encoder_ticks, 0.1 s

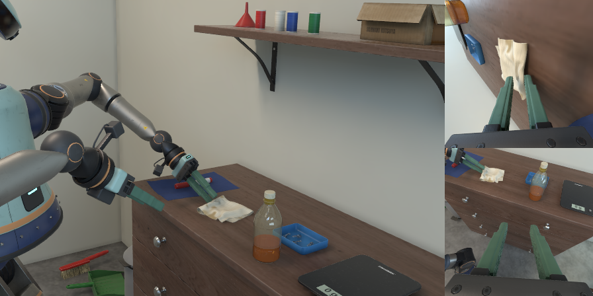R joints 84 59 -75 128 -95 48 10, 426 -62 207, 39 70 -61, 88 -48 0, 39. L joints 63 98 -94 109 -63 9 -137, 447 426 34, 75 -27 -60, -51 35 -79, 18. Torso joints 303. Camera 727 -935 581, -17 95 -28, 98 19 3
2998,2722,1200,3504,971,2590,2162,39,2768,3158,977,3291,1334,2149,489,18,303

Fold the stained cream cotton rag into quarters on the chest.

2998,2722,1200,3503,971,2589,2161,39,2731,3206,1043,3320,1271,2208,555,18,303
